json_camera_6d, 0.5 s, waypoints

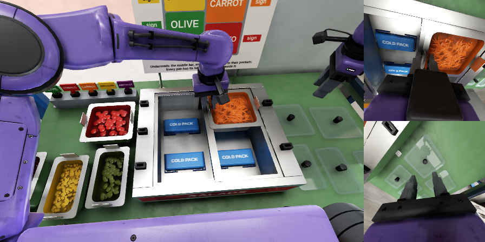R 426 -102 517, 0 54 84, 44 -76 48, 40. L 89 -55 562, 9 52 85, 99 -11 -4, 20. Base. Head -4 58. Camera 1357, 0 -53 -85
{"right": {"position": [0.426, -0.102, 0.517], "rotation": [-0.900, -0.367, 0.236, 0.436, -0.760, 0.482], "gripper": 0.040}, "left": {"position": [0.089, -0.055, 0.562], "rotation": [-0.073, -0.846, 0.528, 0.993, -0.111, -0.042], "gripper": 0.020}, "base": [0.000, 0.000, 0.000], "head": [-0.071, 1.012]}

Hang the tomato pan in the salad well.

{"right": {"position": [0.425, -0.102, 0.517], "rotation": [-0.900, -0.366, 0.237, 0.436, -0.761, 0.481], "gripper": 0.040}, "left": {"position": [0.005, -0.068, 0.528], "rotation": [-0.072, -0.846, 0.528, 0.993, -0.113, -0.045], "gripper": 0.020}, "base": [0.001, 0.000, 0.000], "head": [-0.071, 1.010]}
